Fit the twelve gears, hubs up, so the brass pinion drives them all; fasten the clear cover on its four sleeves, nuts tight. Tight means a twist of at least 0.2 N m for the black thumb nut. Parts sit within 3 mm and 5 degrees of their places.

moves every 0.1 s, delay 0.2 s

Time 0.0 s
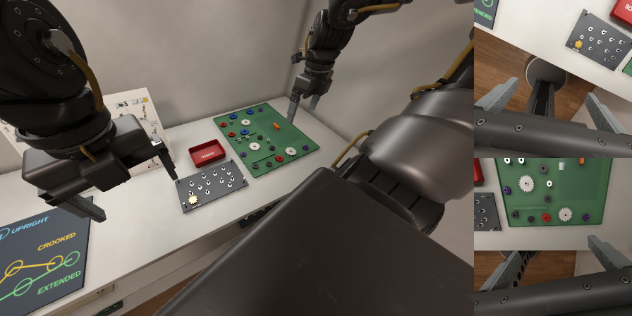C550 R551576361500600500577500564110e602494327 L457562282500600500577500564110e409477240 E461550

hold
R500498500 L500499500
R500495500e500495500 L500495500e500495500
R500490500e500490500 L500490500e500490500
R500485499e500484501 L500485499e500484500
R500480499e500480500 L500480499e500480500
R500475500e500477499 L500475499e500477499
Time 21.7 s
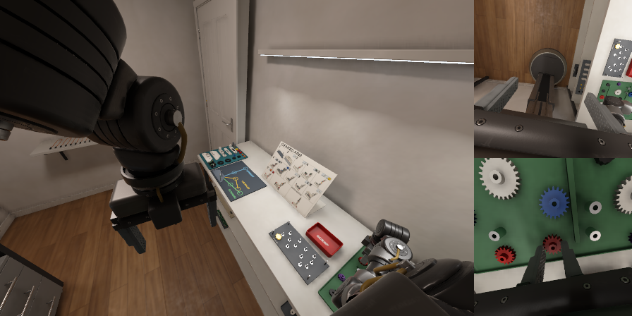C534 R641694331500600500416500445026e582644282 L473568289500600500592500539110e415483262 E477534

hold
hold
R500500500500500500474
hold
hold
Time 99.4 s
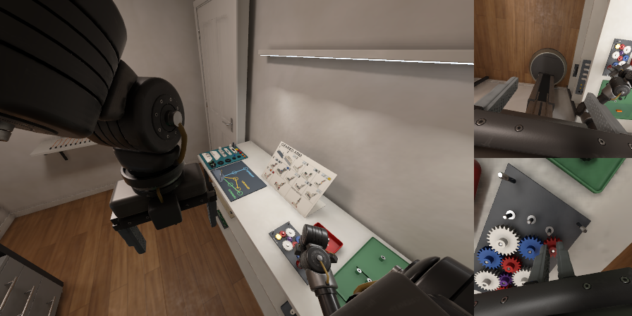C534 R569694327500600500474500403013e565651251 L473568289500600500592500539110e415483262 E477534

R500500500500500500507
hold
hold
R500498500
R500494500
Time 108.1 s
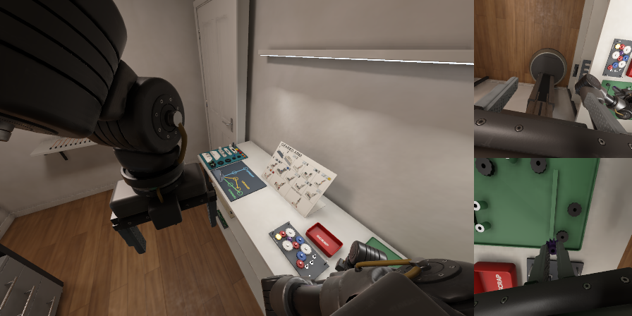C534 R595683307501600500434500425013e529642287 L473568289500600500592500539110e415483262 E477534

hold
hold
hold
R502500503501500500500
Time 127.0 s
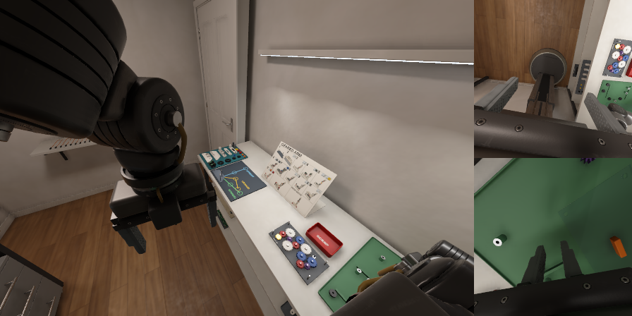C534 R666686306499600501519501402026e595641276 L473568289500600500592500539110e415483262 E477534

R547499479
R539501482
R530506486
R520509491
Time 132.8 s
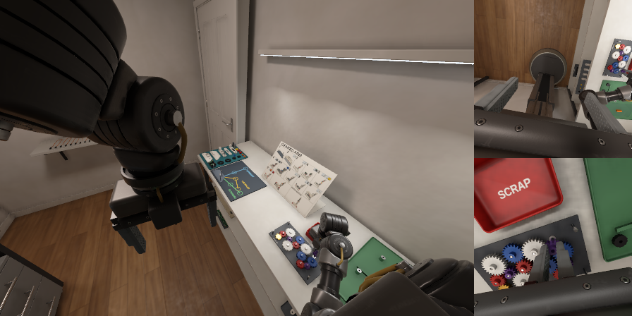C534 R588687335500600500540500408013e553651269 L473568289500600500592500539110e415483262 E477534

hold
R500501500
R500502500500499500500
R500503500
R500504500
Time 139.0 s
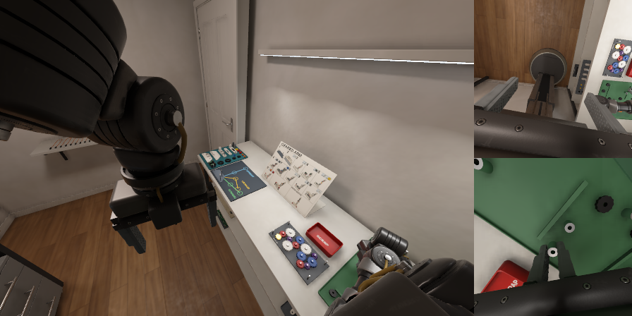C534 R628688321500600500489500401015e570650271 L473568289500600500592500539110e415483262 E477534

R479493511500506500500
R469497516500508500500
R460499520500511500500
R452500523500513500500
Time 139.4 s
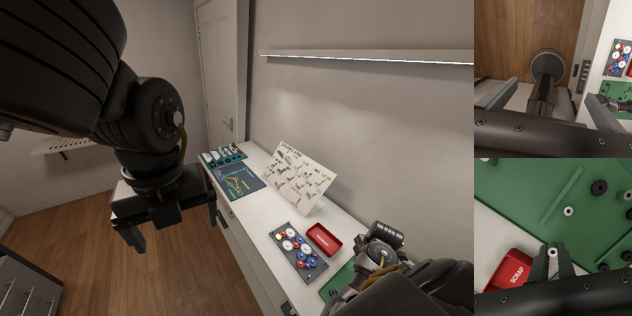C534 R622684324500600500483500402015e568650272 L473568289500600500592500539110e415483262 E477534

R448500526500514501500
R446500527501514501500
R447500527501514501500
R447500527501515501500
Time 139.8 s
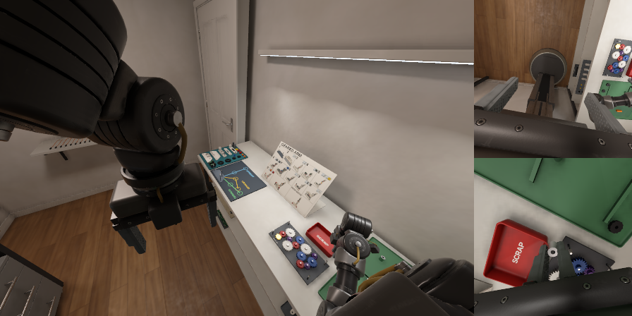C534 R602683334500600499465500406015e564650270 L473568289500600500592500539110e415483263 E477534

R446500528500515501500
R446500528500515500500
R446499529500515500500e491497517
R446500528501515500500e489497520
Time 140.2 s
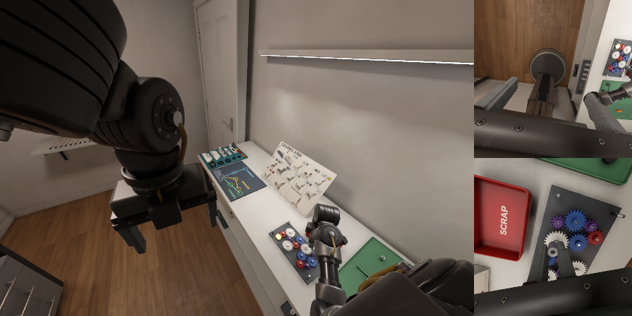C534 R581684344500600500446500416015e561650272 L473568289500600500592500539110e415483262 E477534

R447500528501514501500e489496521
R451500525501513501500
R457499523500512501500
R466499518500510501500
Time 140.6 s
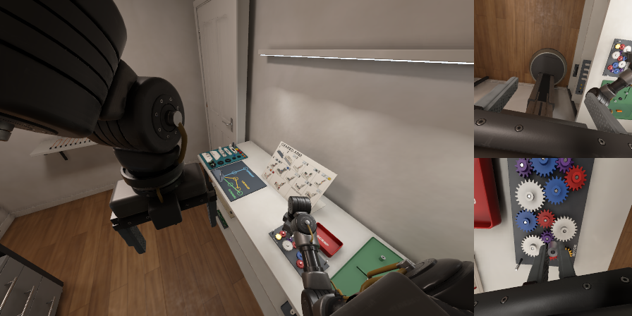C534 R559684355501600500430500428015e559649279 L473568289500600500592500539110e415483262 E477534

R474500514501507500500
R485501508501504500500
R492502504500502500500
hold
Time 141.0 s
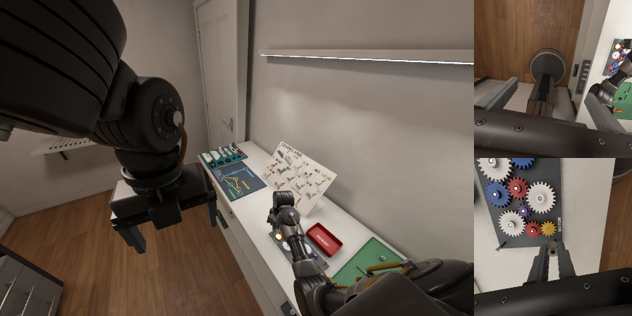C534 R546684362501600500422501438015e556647286 L473568289500600500592500539110e415483262 E477534

hold
hold
R500501500
R499503501
R499504501
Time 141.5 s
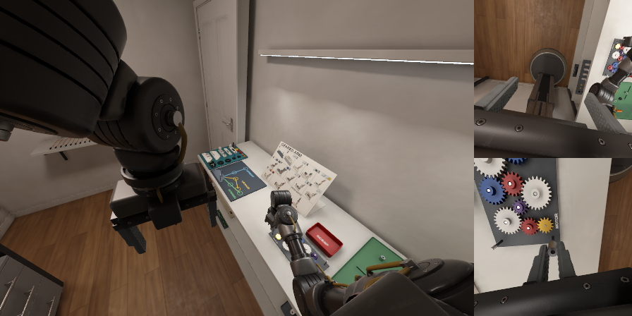C534 R545684363500600500421500439015e555646288 L473568289500600500592500539110e415483262 E477534

R500504500
R500506500
R500510500
R500513500
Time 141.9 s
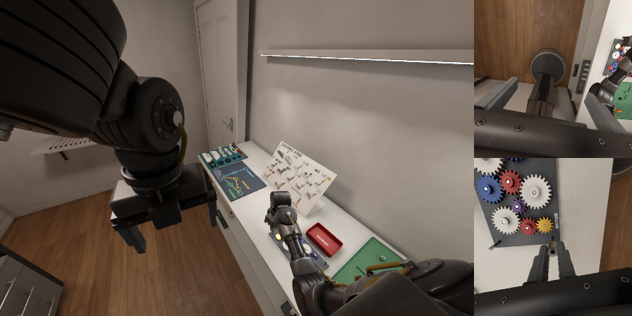C534 R545686363500600500421500439015e555646288 L473568289500600500592500539110e415483262 E477534

R500515500
R500514499
R500512499
R501508500
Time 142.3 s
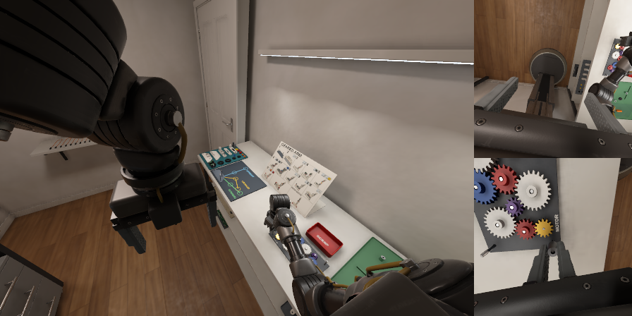C534 R545691363500600500421500439015e554647287 L473568289500600500592500539110e415483262 E477534

R500505500
hold
hold
hold
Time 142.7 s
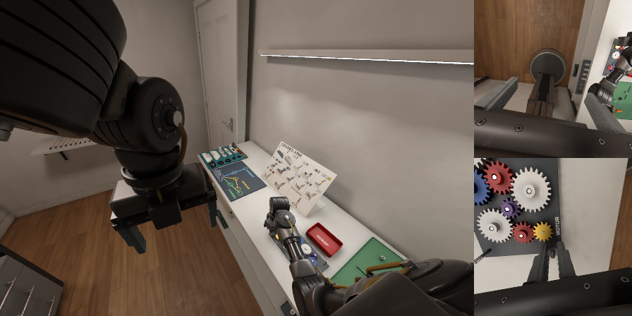C534 R545695363500600500421500439015e554647286 L473568289500600500592500539110e415483262 E477534

R500500500500500500510
R500500500500500500507
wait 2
R500499500
R500496500
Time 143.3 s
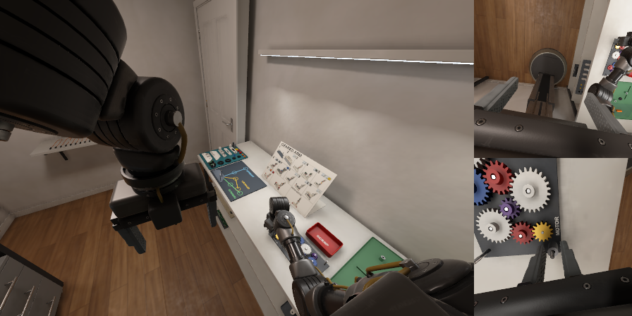C534 R545695363500600500421500439022e554647286 L473568289500600500592500539110e415483262 E477534

R500492500
R501485500
R502481499
R506483496
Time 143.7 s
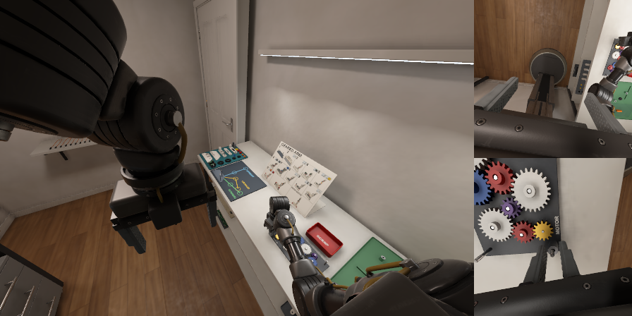C534 R545694363500600500421500439022e554647286 L473568289500600500592500539110e415483262 E477534

R512488493500500500506
R521494487
R529498483
R539500477
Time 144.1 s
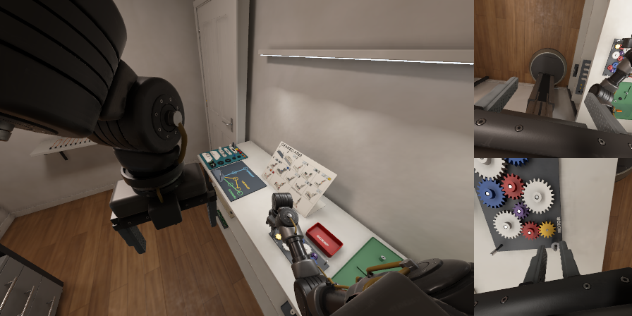C534 R547687362500600500421500439022e556647286 L473568289500600500592500539110e415483262 E477534

R546500473e507506475
R550500470e506505474
R551500469e507504476
R552500470
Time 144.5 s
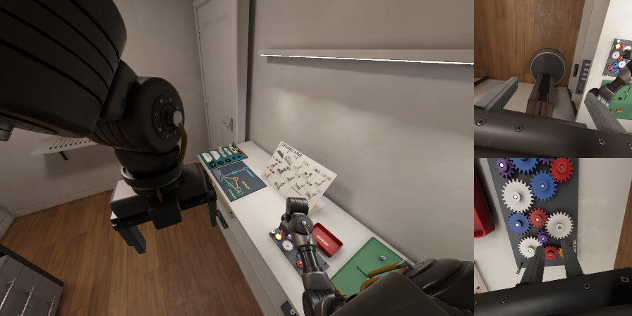C534 R562686353500600500421500439028e559649277 L473568289500600500592500539110e415483262 E477534

R552501470
R552500470500499500500
R552500470
R552500470
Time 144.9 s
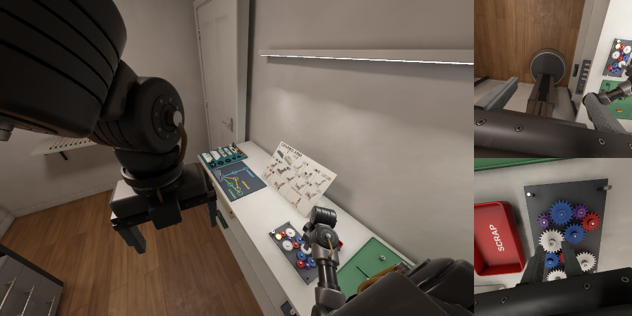C534 R583686341500600500421500439028e562651268 L473568289500600500592500539110e415483262 E477534

R552501470
R552500470
R552500470
R549500472
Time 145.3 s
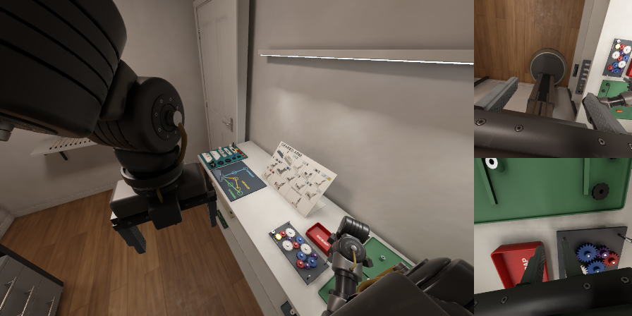C534 R604686328499600501422500438028e564651265 L473568289500600500592500539110e415483262 E477534

R545501474
R538505479
R529508484
R519509490
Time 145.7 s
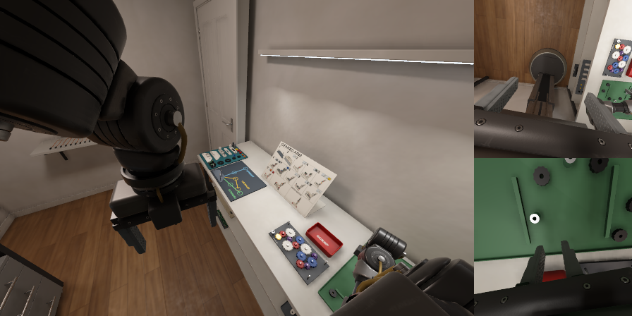C534 R624686317499600501422500438028e569650265 L473568289500600500592500539110e415483262 E477534

R510508494
R504505498
hold
hold
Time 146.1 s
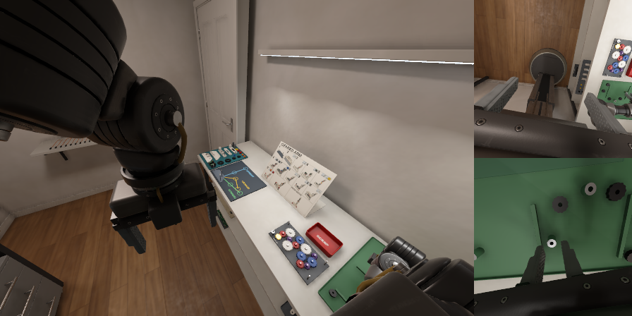C534 R633690312499600500422500438028e572650266 L473568289500600500592500539110e415483262 E477534

hold
R500502500
R501505500
R500509500
R500512501
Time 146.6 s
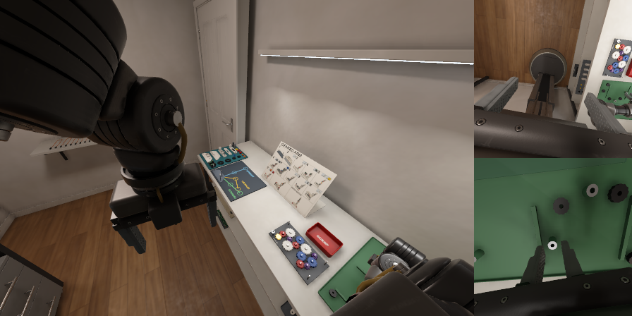C534 R633690311500600500422500438028e572650265 L473568289500600500592500539110e415483262 E477534

R500511501
R500508500
hold
hold
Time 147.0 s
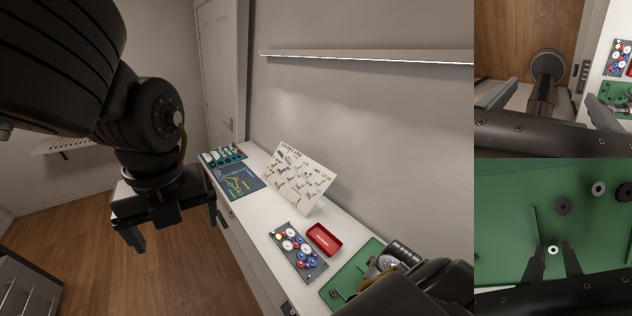C534 R633695312500600500422500438028e572650266 L473568289500600500592500539110e415483262 E477534

hold
R500500500500500500472
hold
hold
hold
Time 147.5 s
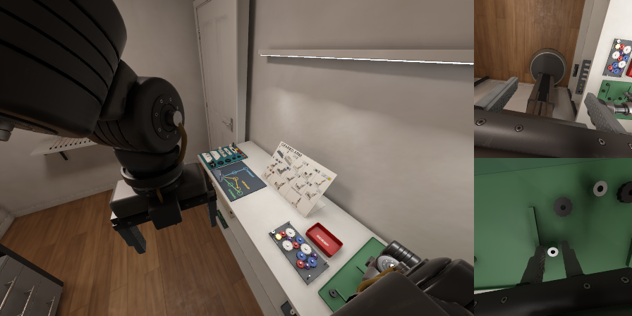C534 R633696312500600500422500438028e571650266 L473568289500600500592500539110e415483262 E477534

hold
hold
R500498500
R500494500
R500488500
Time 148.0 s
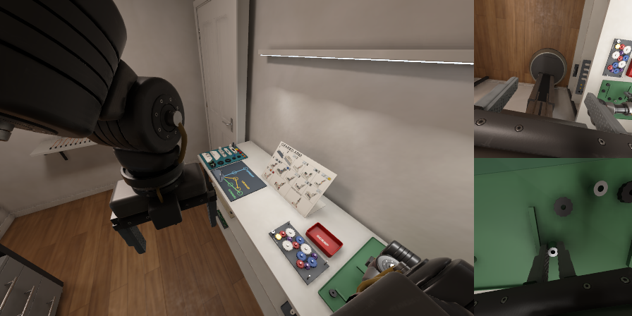C534 R633696312500600500422500438015e571650266 L473568289500600500592500539110e415483262 E477534

R500481500
R497477500
R493477500e499500500
R485483500
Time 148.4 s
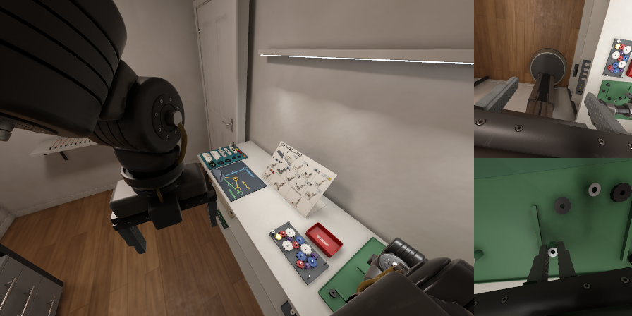C534 R633690312500600500422500438015e572650265 L473568289500600500592500539110e415483262 E477534

R476490501
R465495502500499500500
R455498502
R446500502
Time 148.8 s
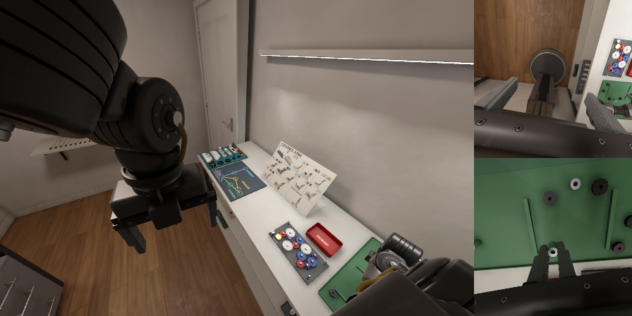C534 R626684312500600500422500438015e570650264 L473568289500600500592500539110e415483262 E477534

R442501502
R441500502e472500478
R440500502500499501500e474499479
R442500503e479498480
